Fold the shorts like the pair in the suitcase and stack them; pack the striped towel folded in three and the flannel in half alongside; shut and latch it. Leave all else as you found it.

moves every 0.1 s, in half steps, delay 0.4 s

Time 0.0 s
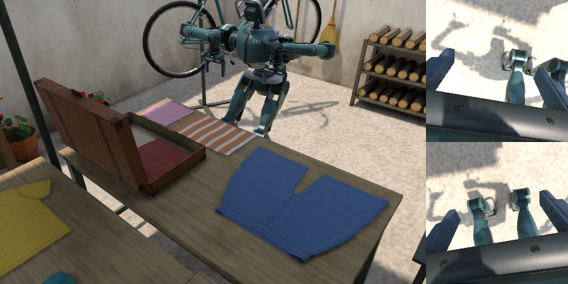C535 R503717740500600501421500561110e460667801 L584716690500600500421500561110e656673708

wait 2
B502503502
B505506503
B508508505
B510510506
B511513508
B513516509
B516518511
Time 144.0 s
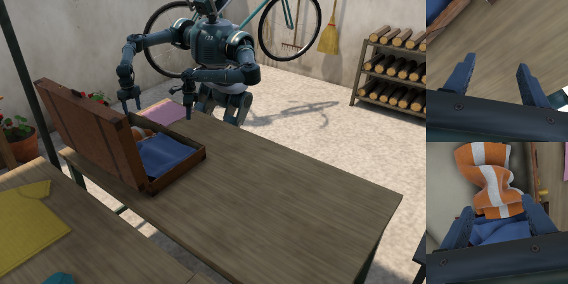C535 R396723639505600496568500574065e394658716 L466726632494600502504499600057e541662609

R482514512503508503500 L422502483503528514500
R484516511501508503500 L423506486505526513503
R487520510501508503500 L427514488505524513500
R487524510500510500500 L428518490507524514500
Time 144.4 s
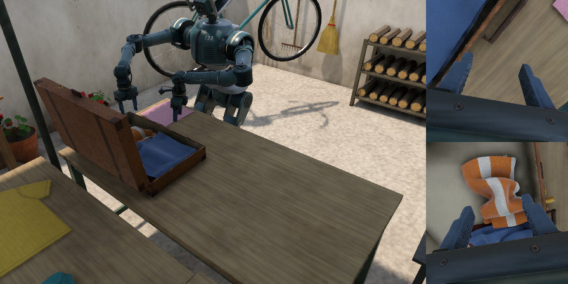C535 R391725641502600498571500570065e394659717 L451726628486599505524499597064e532663609

R490524509500508500500 L434524491506522511500
R491524507500508500500 L440526493506520511500
R493524506500506500500 L446526494504518511500
R493522506500506500500 L452526494504516511503
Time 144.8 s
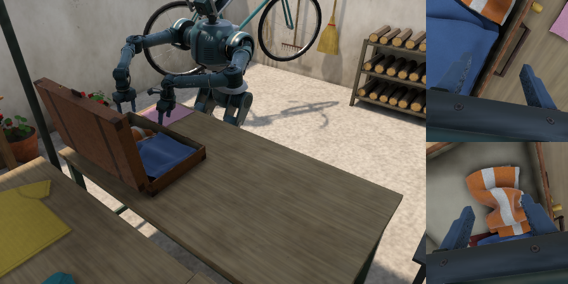C535 R388728644500600500576500566065e393660718 L434727625478597512543499590067e521666611

R494520504500506500500 L453524497505516509500
R497520503500506500500 L460524498504514506500
R499514502 L476514500500508504500
hold
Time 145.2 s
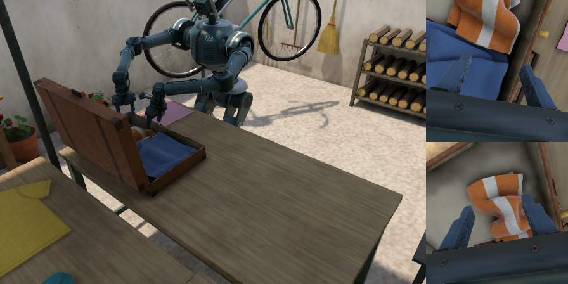C535 R386733645500600500579500561065e392663719 L421733624473594520557499582067e511672615

L501500498
hold
R498500499 L500502500500500500497
R497504501 L497504501502500501500
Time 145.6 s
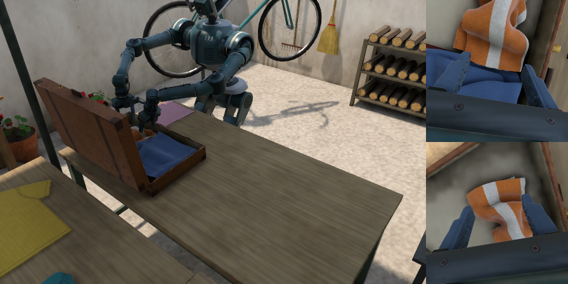C535 R385737646500600500581500558065e392665719 L413737623471592525565500576070e504676619

R496510500500500500497 L496508500502500501497
R493516501500500500497 L494512499502500501500
R493518501 L494514499501500503495
R495522502 L491518500503500503500
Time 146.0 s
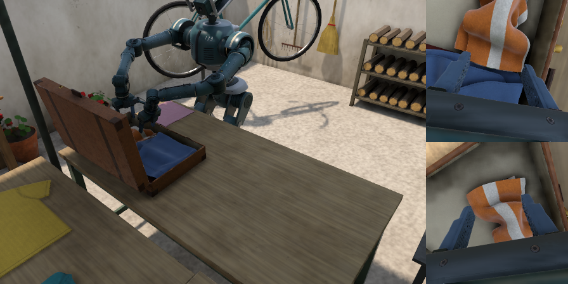C535 R385737646500600500581500558065e392665719 L413737623470592525565500576069e504677619

R495524502 L490522502503500503495e488506508
R496528500 L490526502e489508510
R496528498 L489526504503500503500
R498530499500500500497 L491528507
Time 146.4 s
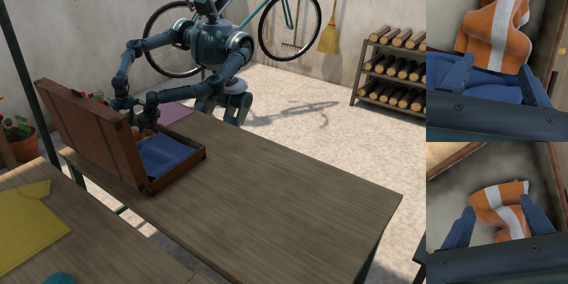C535 R383740646500600500581500558062e392667719 L412740623469592526565500576061e503678620

R498528499 L491528505
R503528499 L491526505
R505526498 L491524505
R503520497 L494522504
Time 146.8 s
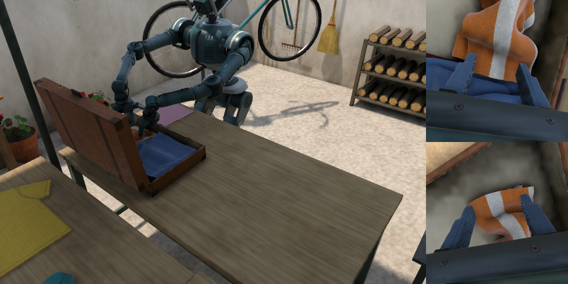C535 R383746646500600500581500558062e393670718 L410745624467590528565500576056e501681622

R504516495 L496518505
R503514497 L496514505500500500497
R503512497 L497512503500500500496
L497508501500500500509
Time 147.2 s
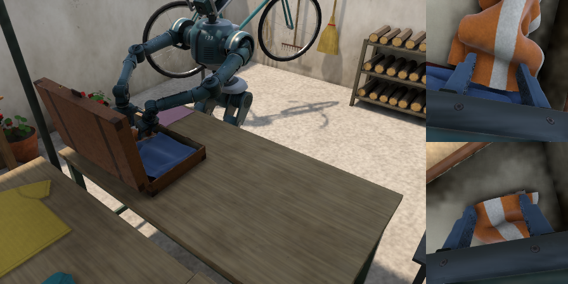C535 R383752646500600500582500558059e395673717 L408751625467590529565500576056e498684625

R503504499
hold
hold
hold
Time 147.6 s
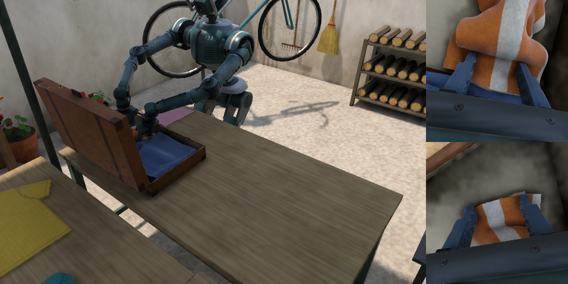C535 R383755646500600499581500558059e396675716 L407754626467590528565500576056e497686626

hold
R501508498 L499510502
R501510498 L499512502
R503510499 L499512502
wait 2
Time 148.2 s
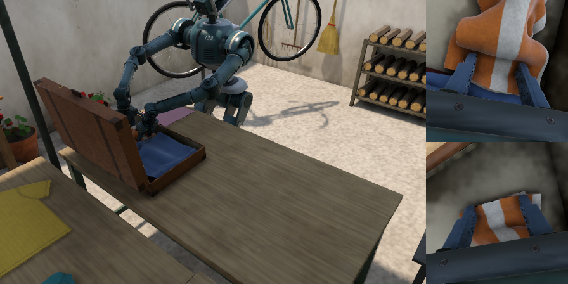C535 R384755646500600499581501558059e396675716 L407754626467590528565500576055e497686627

R499508502501498498500
R494508504501496498500
R491510507502496501500
R489508510502494501500
R485508513502492501500
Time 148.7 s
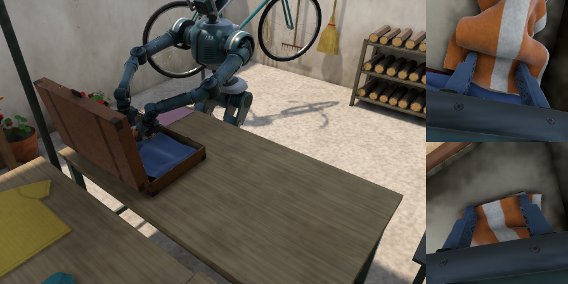C535 R384755645500600499581501558059e397676715 L407754626467590528565500576055e497686627

R484508513502492501500
R484508513500492500500
R483506514500492500500
R482506516502490501500
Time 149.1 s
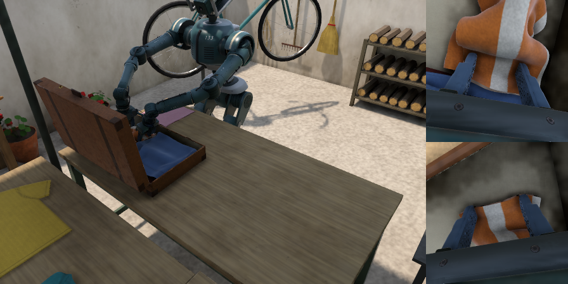C535 R382755646500600499579500562059e396676716 L407754626467590528565500576055e497686627

R484504513502490501500
R484502513500490500500
R484502513500490500500
R485502509500492500500
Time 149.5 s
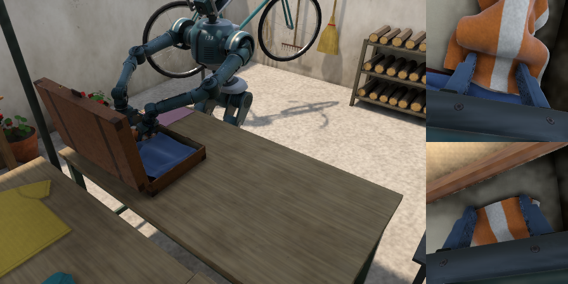C535 R380756649501600499575500566059e394676718 L407754626467590528565500576055e497686627

R486502507500492500500
R488500508500492500500
R491500507500494500500
R491500505500494500500
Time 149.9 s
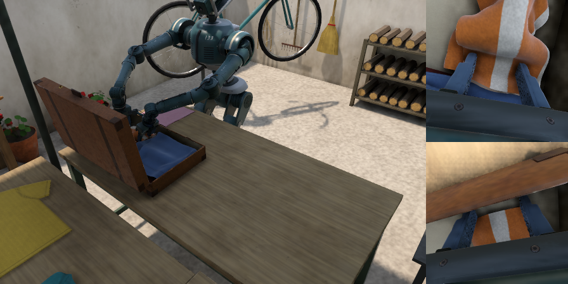C535 R376756652500600500570500572059e393676720 L407754626467590528565500576055e497686627

R491502505
R494502504502498501500
hold
hold
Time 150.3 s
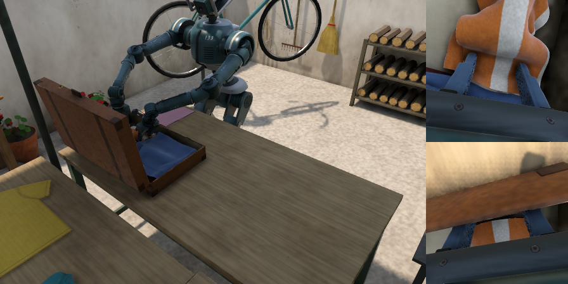C535 R374756653500600500566500575059e392676722 L407754626467590528565500576055e497686627

hold
hold
hold
R499502497
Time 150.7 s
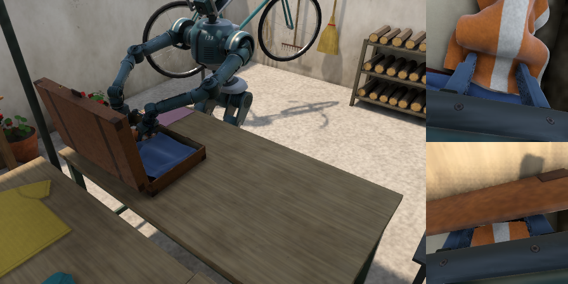C535 R373756654500600500565500576059e392676722 L407754626467590528565500576055e497686627

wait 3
R501490498 L499512502
R503476497
R502468496 L499514502
R501470498
R501472498
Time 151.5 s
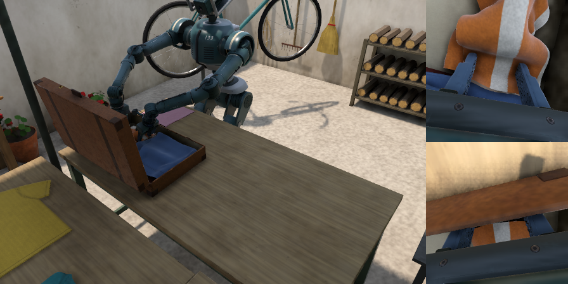C535 R373756654500600500565500576059e392676722 L407754626467590528565500576055e497686627

R501470498 L499514502500500500490
R499470497
R500470500 L501514503501500498490
R500470500 L501514503501500498490
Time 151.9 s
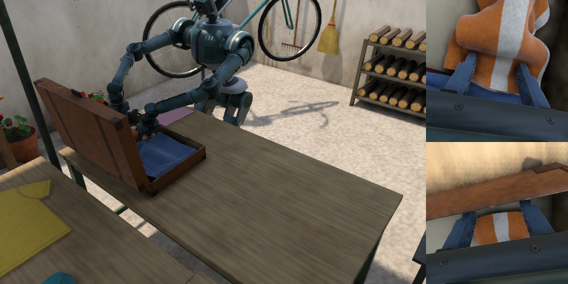C535 R374750653500600500565500576059e390672723 L407754626467590528565500576055e496686627

R499470502 L501514503501500498490
R501470503 L503514503501500498490
R503470503 L503514503501500498490
R503470503 L504514502501500498490
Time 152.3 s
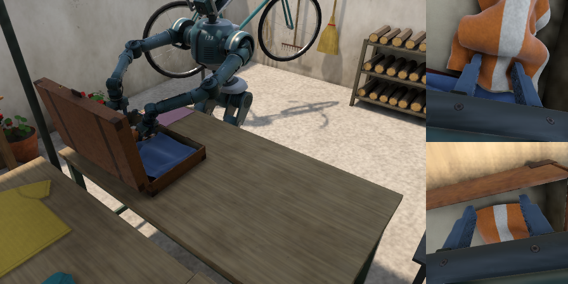C535 R374744653500600500565500576059e389668724 L407754626466590528564500576041e496686627

R502470505e493476510 L504514502499502497490
R502472505e493476510 L504514502499502497491
R502470505 L504514502501500498493
R502470505 L504514502501500498494
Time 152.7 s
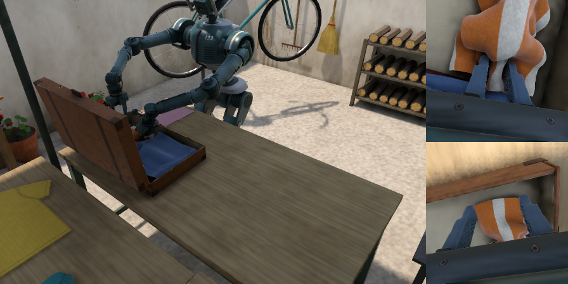C535 R375737654500600500565500576059e388665726 L407754626466590529564500577022e496686627

R502474505 L504514502501500498495
R502484505
hold
hold
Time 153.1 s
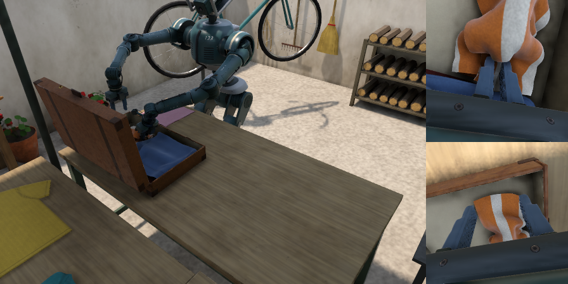C535 R375730655500600500565500576059e386660728 L407754626466590529565500576010e496686627

R499502497
hold
hold
R503500512 L504510502
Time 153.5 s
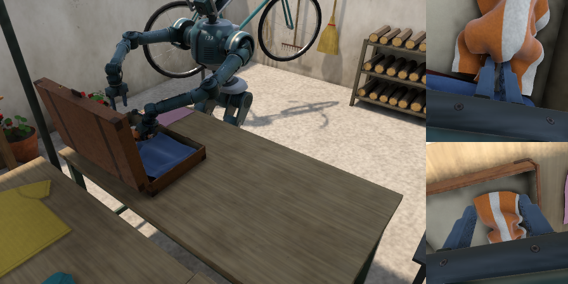C535 R376726656500600500565500576059e386658729 L407754626466590529565500576009e496686627

R509496526 L504506502
R510494533498500499500 L504500502
R512494533 L502496501
R513496536500500500500 L501490503
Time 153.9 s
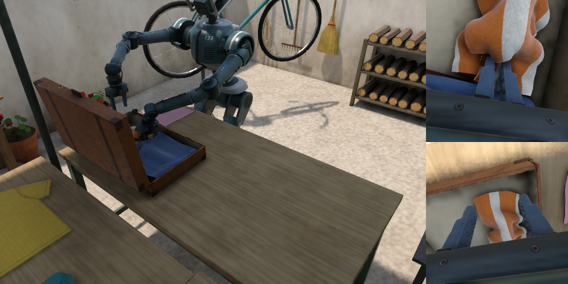C535 R376726656500600500565500576059e386658729 L407754626466590529565500576009e496686627

R514496539 L499486502
R517496542 L499482502
R520496544 L497478501
R522498545 L497474503e503480493
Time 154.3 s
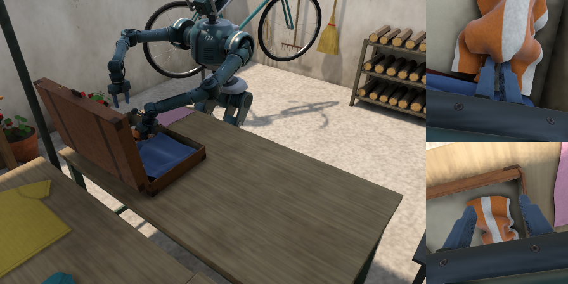C535 R378725663500600499565500576059e383656737 L407753626467590529565499576008e497686627

R524498545 L497474503
R528498547 L497472503
R532500547 L496470505498500499500
R535502546 L493470506
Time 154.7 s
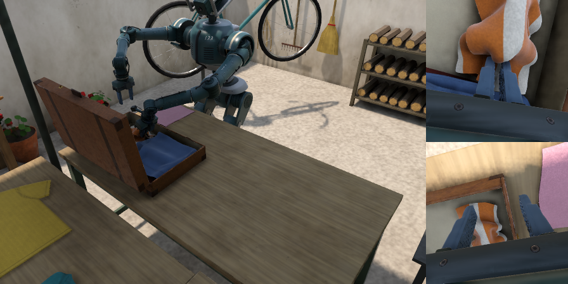C535 R382724673500600500565500576059e380655745 L406749627467590529565499576008e497684626

R535504546e497492536 L493468506497500497500
R533506545 L492466508497500497500
R534506543 L492466508495500496500
R533508540 L491468507495500496500
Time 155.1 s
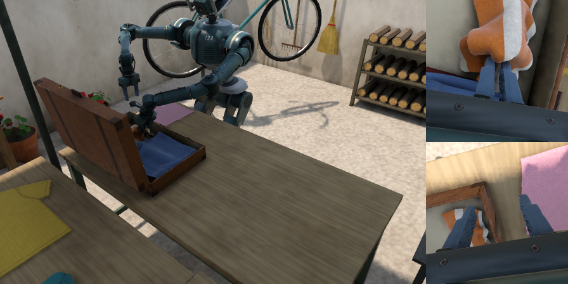C535 R388724683500600500565500576059e378654755 L406743627467590528565500576008e497680624

R529510539 L490468509497500497500
R528510536 L490468509497500497500
R527510534 L490470509497500497500
R524510530 L491472507
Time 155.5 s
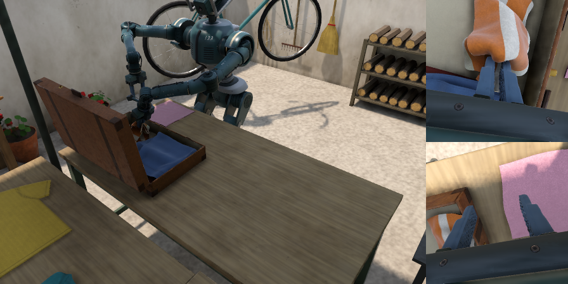C535 R396725692500600500565500576059e378653763 L404736629470592526565500576008e495676624

R522510529 L491472507499500497500
R521510527 L491474507497500497500
R518508523 L491476507
R511504514 L496486505
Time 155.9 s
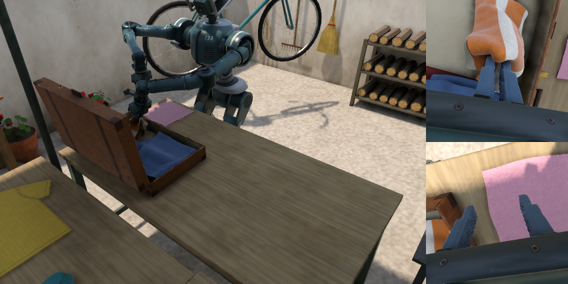C535 R402727700500600500565500576059e378654768 L402729631472593524565500576008e492672626

hold
hold
hold
hold
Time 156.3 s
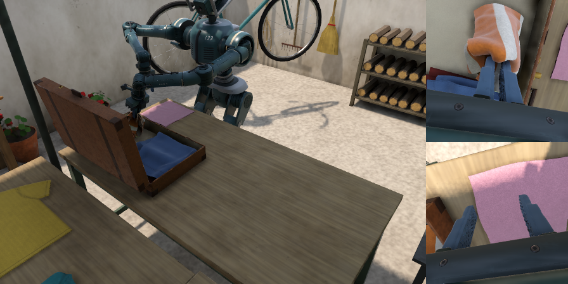C535 R406728705500600500565500576059e378656772 L400724632474594523565500576008e490669627

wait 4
L497492503e497488501
L493484506
L491480507
L491480507
L490476509
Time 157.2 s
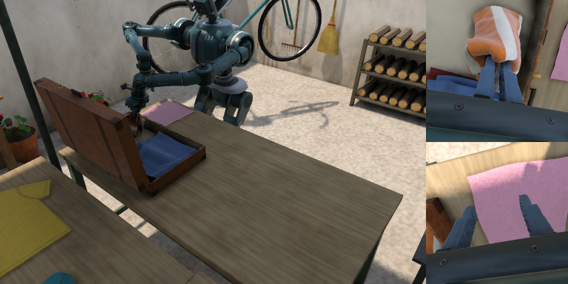C535 R406728705500600500565500576059e378656773 L400723632474594523565500576008e490669627

L487472510
L487472510
L487470510
L484468511
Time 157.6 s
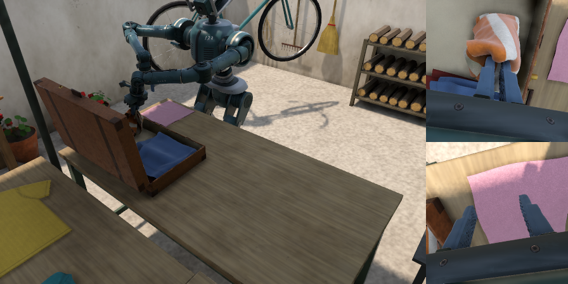C535 R406728705500600500565500576059e378656773 L398720633474594523565500576008e488666628

L484468513
L484470513
L484470511
L486472511501500503500
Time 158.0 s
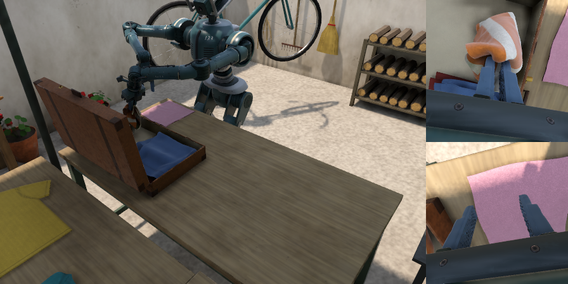C535 R406728705500600500565500576059e378656773 L396714635474594523565500576008e485663631

L486474511
L486476511501500503500
L487478510502500501500
L489482506502500501500
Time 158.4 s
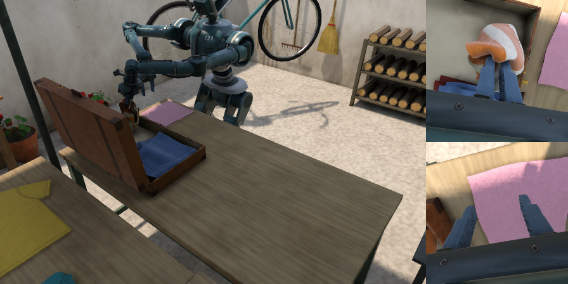C535 R406728705500600500565500576059e378656773 L392707638474594523565500576008e482660634

L491484507
L494490504
hold
hold
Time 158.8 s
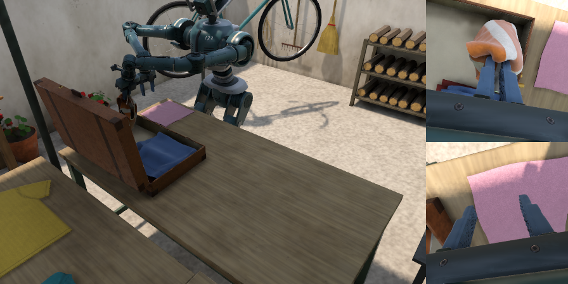C535 R406728705500600500565500576059e378656773 L389702640472593524565500576008e479657637

hold
hold
hold
hold
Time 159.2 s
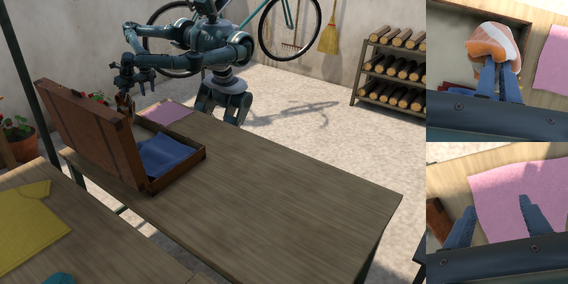C535 R406728705500600500565500576059e378656773 L388700641472593524565499576008e478656639

hold
hold
hold
hold
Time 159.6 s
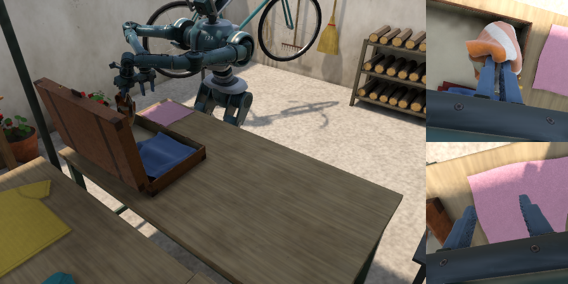C535 R406728705500600500565500576059e378656773 L388700641472593524565500576008e478656639

hold
hold
hold
hold
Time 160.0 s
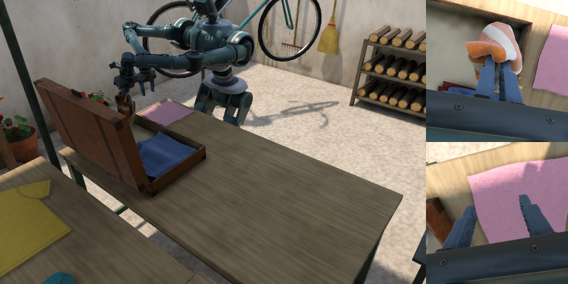C535 R406728705500600500565500576059e378656773 L388700641472593524565500576008e478656639

hold
hold
hold
hold
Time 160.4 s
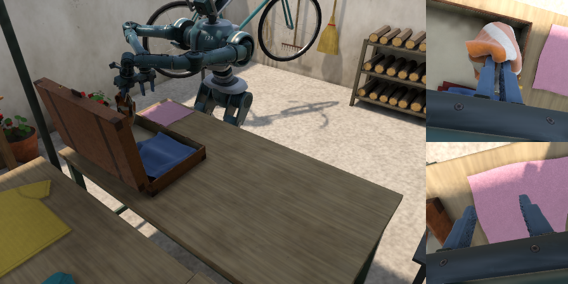C535 R406728705500600500565500576059e378656773 L388700641472593524565500576008e478656639

hold
hold
hold
hold
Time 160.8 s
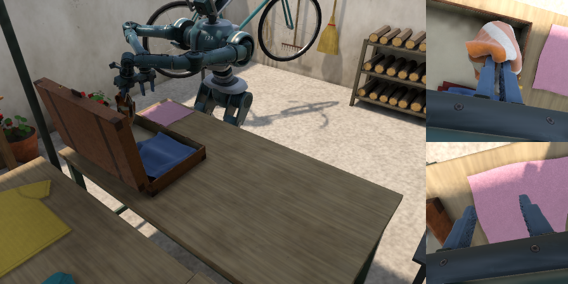C535 R406728705500600500565500576059e378656773 L388700641472593524565500576008e478656639

hold
hold
hold
hold
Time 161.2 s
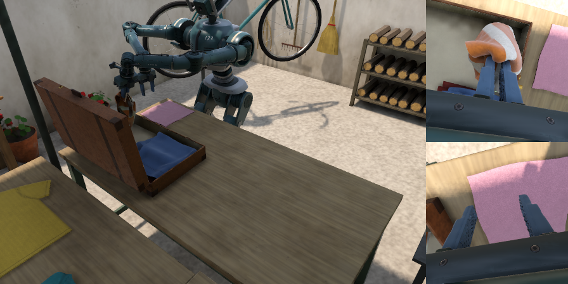C535 R406728705500600500565500576059e378656773 L388700641472593524565500576008e478656639

hold
hold
hold
hold
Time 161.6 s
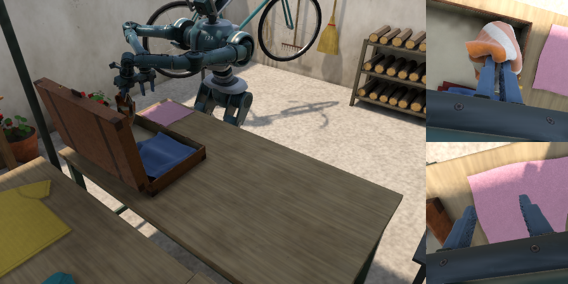C535 R406728705500600500565500576059e378656773 L388700641472593524565500576008e478656639

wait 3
L501508498
L501518498
L500522500
L499520502
L500520500
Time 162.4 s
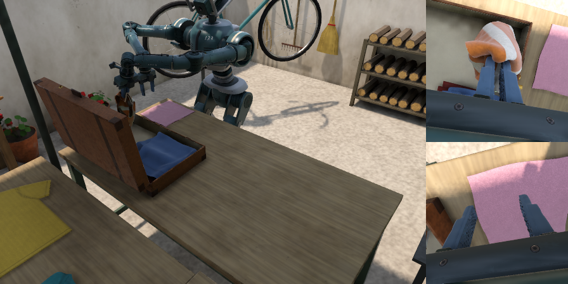C535 R406728705500600500565500576059e378656773 L388700641472593524565500576008e478656639

L501520498
Re501500498 L503520499e506504492
L506518496
L510518491
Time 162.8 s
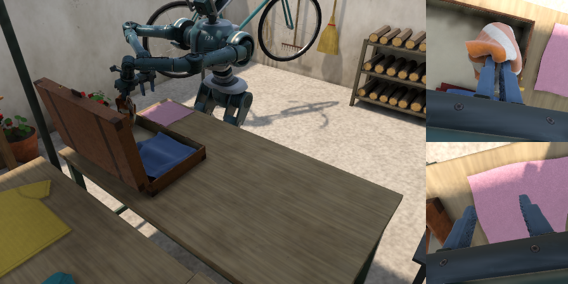C535 R406728705500600500565500576059e378656773 L388704641472593524565500576008e478659639

L514518489
L519518486
L522518484
L525518483
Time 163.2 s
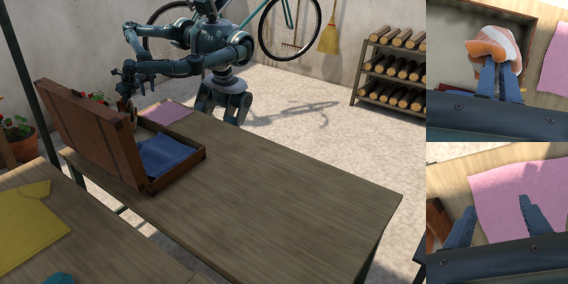C535 R406728705500600500565500576059e378656773 L389708640472593524565500576008e479660637

L526518481
L527520479
L526522481
L523524482502500501500
